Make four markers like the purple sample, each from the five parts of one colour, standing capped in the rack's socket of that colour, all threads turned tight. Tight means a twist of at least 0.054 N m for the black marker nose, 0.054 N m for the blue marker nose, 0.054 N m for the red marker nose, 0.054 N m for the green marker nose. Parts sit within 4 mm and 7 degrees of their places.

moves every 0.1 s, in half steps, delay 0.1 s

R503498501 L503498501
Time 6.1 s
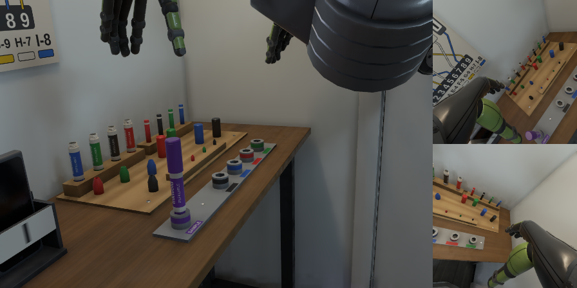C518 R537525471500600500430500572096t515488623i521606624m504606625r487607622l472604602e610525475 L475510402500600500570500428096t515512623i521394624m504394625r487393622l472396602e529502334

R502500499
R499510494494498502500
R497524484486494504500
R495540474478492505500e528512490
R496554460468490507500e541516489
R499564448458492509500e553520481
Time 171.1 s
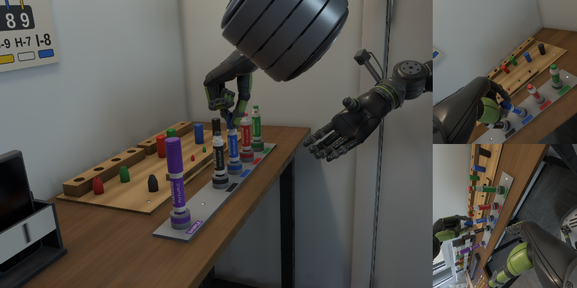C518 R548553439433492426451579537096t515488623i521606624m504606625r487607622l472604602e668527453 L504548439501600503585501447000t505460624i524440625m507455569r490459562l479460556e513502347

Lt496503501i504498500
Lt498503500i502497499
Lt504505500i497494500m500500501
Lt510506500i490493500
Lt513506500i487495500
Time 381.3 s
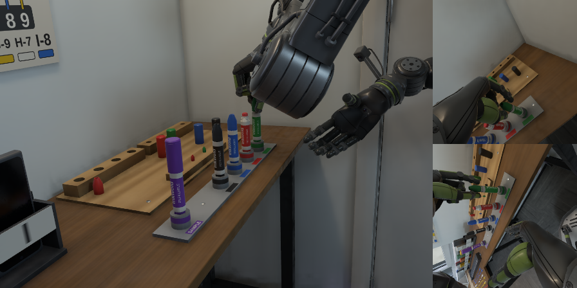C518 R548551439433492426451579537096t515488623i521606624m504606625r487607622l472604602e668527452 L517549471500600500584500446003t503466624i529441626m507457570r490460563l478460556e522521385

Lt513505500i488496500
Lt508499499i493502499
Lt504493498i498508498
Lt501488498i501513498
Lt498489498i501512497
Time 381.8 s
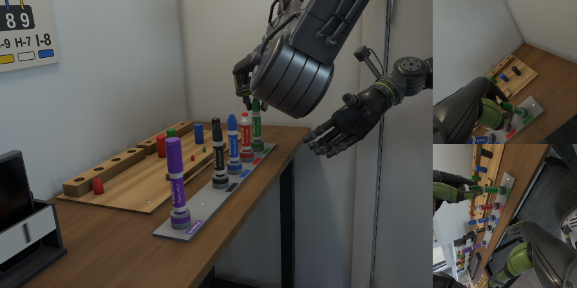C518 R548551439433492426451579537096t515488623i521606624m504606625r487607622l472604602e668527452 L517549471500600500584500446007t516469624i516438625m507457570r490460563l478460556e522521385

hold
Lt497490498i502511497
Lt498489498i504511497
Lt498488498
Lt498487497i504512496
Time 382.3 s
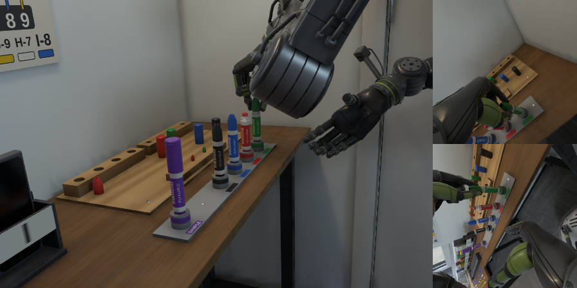C518 R548551439433492426451579537096t515488623i521606624m504606625r487607622l472604602e668527452 L517549471500600500584500446005t513468625i517440626m507457570r490460563l478460556e522521385

Lt498487497i503512496
Lt499487497i502513496
Lt502487498i501512497
Lt498498500i503502500
Lt497501500i504499500
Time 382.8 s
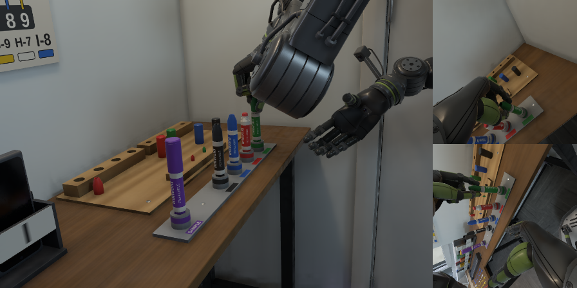C518 R548551439433492426451579537096t515488623i521606624m504606625r487607622l472604602e668527452 L518549471500600500584500446000t505462624i525444626m507457570r490460563l478460556e522521385

Lt495503500i504498500
Lt498504500i502497500
Lt504506500i496494500
Lt511507500i490493500
Lt513506500i487494500
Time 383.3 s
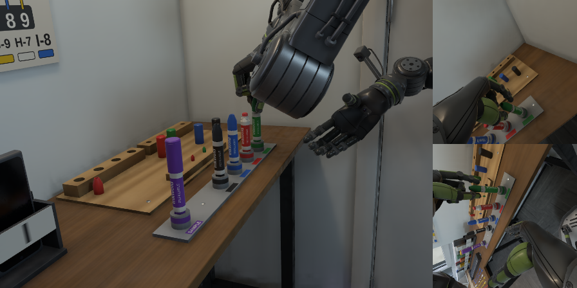C518 R548551439433492426451579537096t515488623i521606624m504606625r487607622l472604602e668527452 L517549471500600500584500446005t504468624i527439626m507457570r490460563l478460556e522521385

Lt510502500i491499500
Lt505495499i496505499
Lt502489498i500511498
Lt501487498i501513498
Lt498490498i501511497
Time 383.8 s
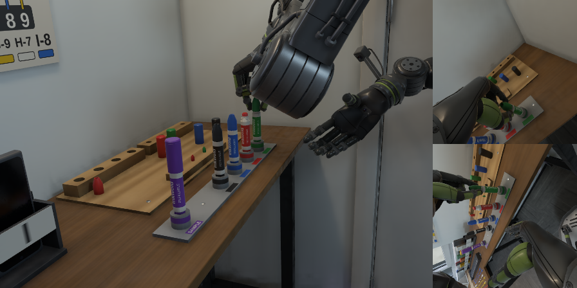C518 R548551439433492426451579537096t515488623i521606624m504606625r487607622l472604602e668527452 L517549471500600500584500446006t516468624i516439626m507457570r490460563l478460556e522521385

Lt498490498i503511497
Lt497490497i503511496
Lt498489497i504511496
Lt498488497i504512496
Lt498487498
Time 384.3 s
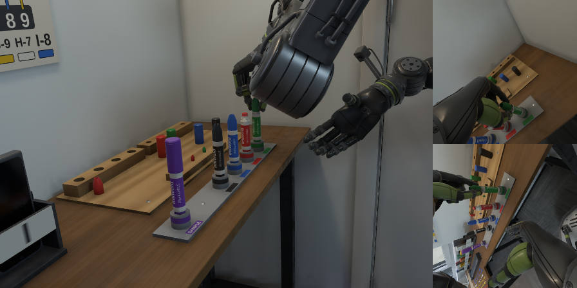C518 R548551439433492426451579537096t515488623i521606624m504606625r487607622l472604602e668527452 L517549471500600500584500446004t512467624i519440626m507457570r490460563l478460556e522521385

Lt499487498i502512497
Lt501487498i501512497
Li500512497
Lt497499500i503501500
Lt495502500i504498500
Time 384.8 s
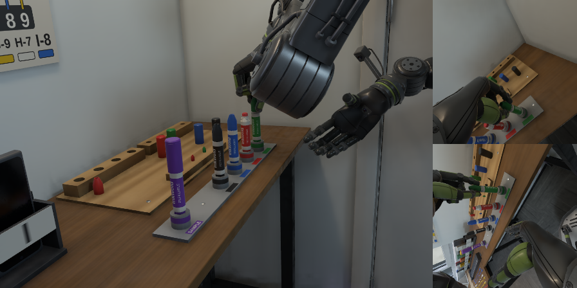C518 R548551439433492426451579537096t515488623i521606624m504606625r487607622l472604602e668527452 L518549471500600500584500446000t506462624i526444626m507457570r490460563l478460556e522521385

Lt496503500i503497500
Lt501506500i499494500
Lt508508500i492493500
Lt513507500i488494500
Lt512503500i489497500
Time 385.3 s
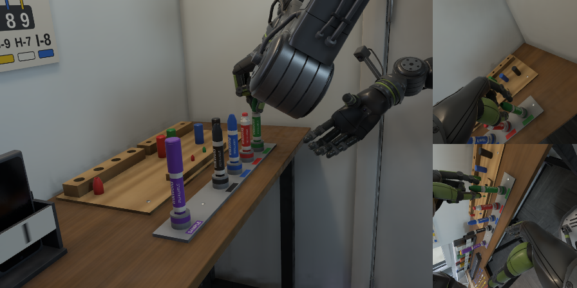C518 R548551439433492426451579537096t515488623i521606624m504606625r487607622l472604602e668527452 L517549471500600500584500446006t505468624i526439626m507457570r490460563l478460556e522521385

Lt507498499i494503499
Lt503491498i498509498
Lt501488498i501513498
Lt499489498i502512498
Lt498490498i502511497
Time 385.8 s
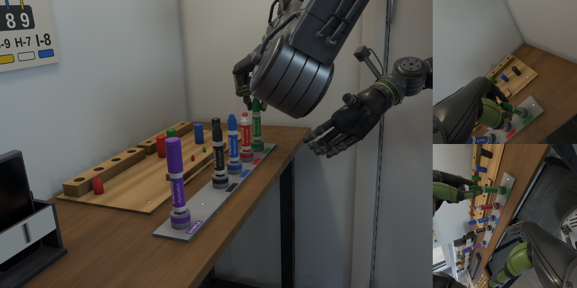C518 R548551439433492426451579537096t515488623i521606624m504606625r487607622l472604602e668527452 L517549471500600500584500446005t516468624i515439626m507457570r490460563l478460556e522521385

Lt498489497i503511496
Lt498489497i504511496
Lt498488497
Lt498487498i503511497
Lt499487498i503512497
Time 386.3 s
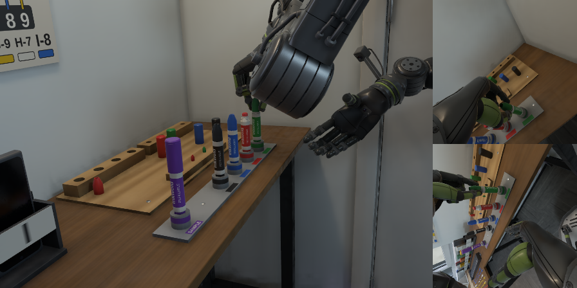C518 R548551439433492426451579537096t515488623i521606624m504606625r487607622l472604602e668527452 L517549471500600500584500446003t511467624i520441626m507457570r490460563l478460556e522521385

Lt500487498
Lt501487498i500512497
Lt497498500i502502500
Lt496501500i504499500
Lt496502500i504498500
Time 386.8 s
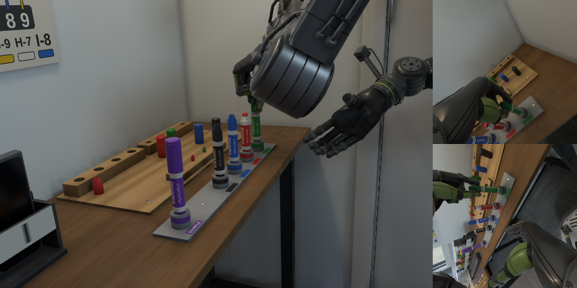C518 R548551439433492426451579537096t515488623i521606624m504606625r487607622l472604602e668527452 L518549471500600500584500446000t505463625i526444626m507457570r490460563l478460556e522521385

Lt499504500i501496500
Lt505507500i495493500
Lt511507500i489493500
Lt513506500i488495500
Lt510501499i492500499
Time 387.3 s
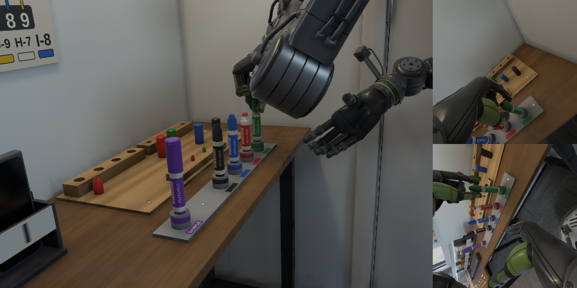C518 R548551439433492426451579537096t515488623i521606624m504606625r487607622l472604602e668527452 L517549471500600500584500446008t507469625i523437626m507457570r490460563l478460556e522521385

Lt505494499i497507499
Lt502488498i501512498
Lt500488498i501512498
Lt498490498i502511497
Lt497490497
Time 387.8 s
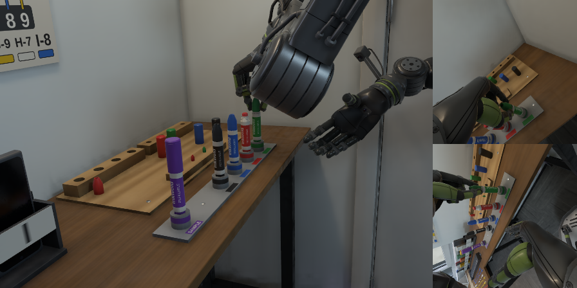C518 R548551439433492426451579537096t515488623i521606624m504606625r487607622l472604602e668527452 L517549471500600500584500446005t517468624i516440626m507457570r490460563l478460556e522521385

Lt497489497i503511496
Lt497488497i503511496
Li504511496
Lt499487498i504512497
Lt500487498
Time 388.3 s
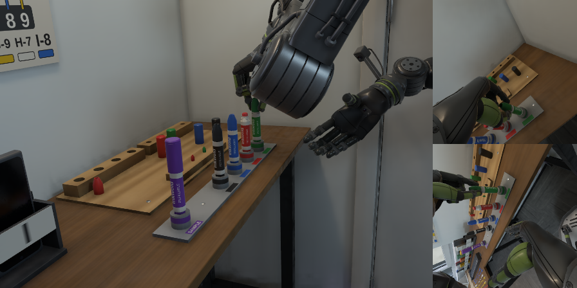C518 R548551439433492426451579537096t515488623i521606624m504606625r487607622l472604602e668527452 L517549471500600500584500446003t510467624i520441626m507457570r490460563l478460556e522521385

Lt501487498i501512497
Lt502488498
Lt496500500i503500500
Lt495503500i504498500
L500500500t497504500i503496500
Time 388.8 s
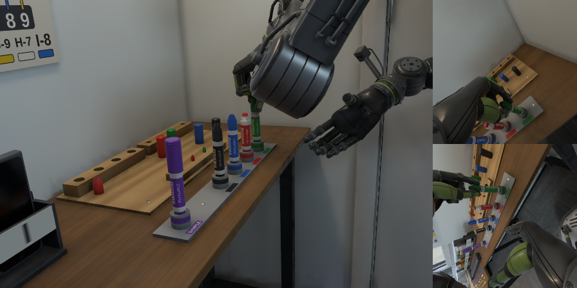C518 R548551439433492426451579537096t515488623i521606624m504606625r487607622l472604602e668527452 L518549471500600500584500446000t505462624i526445626m507457570r490460563l478460556e522521385

Lt502506500i498494500
Lt509507500i491493500
Lt513507500i487494500
Lt511503500i490498500
Lt506497499i495504499
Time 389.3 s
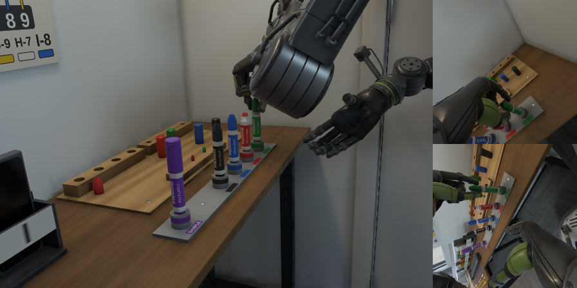C518 R548551439433492426451579537096t515488623i521606624m504606625r487607622l472604602e668527452 L517549471500600500584500446010t512471625i518436626m507457570r490460563l478460556e522521385

Lt503490498i500510498
Lt501487497i501513497
Lt498489498
Li502511497
Lt498490498i503511497
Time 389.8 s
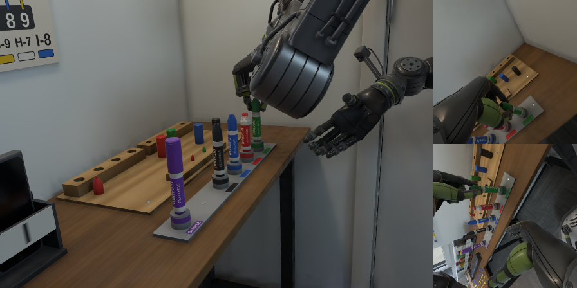C518 R548551439433492426451579537096t515488623i521606624m504606625r487607622l472604602e668527452 L517549471500600500584500446005t516468624i515439626m507457570r490460563l478460556e522521385

Lt498489497i504511497
Lt498488497i504512496
Lt498487497i504512496
Lt499487498i503512497
Lt500487498i501512497
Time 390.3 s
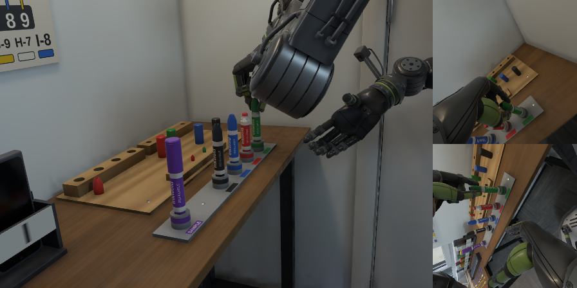C518 R548551439433492426451579537096t515488623i521606624m504606625r487607622l472604602e668527452 L517549471500600500584500446002t510466624i522441626m507457570r490460563l478460556e522521385

Li499512497
Lt497499500i502502500
Lt495501500i504499500
Lt496502500i504498500
Lt500504500i500495500
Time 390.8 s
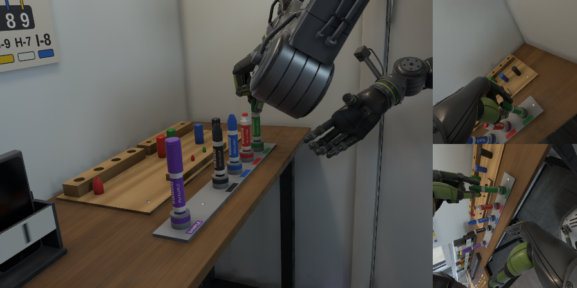C518 R548551439433492426451579537096t515488623i521606624m504606625r487607622l472604602e668527452 L517549471500600500584500446000t502464625i528444626m507457570r490460563l478460556e522521385

Lt507507500i494493500
Lt512507500i488493500
Lt513505500i488496500
Lt508500499i492501499
Lt504493498i498508498
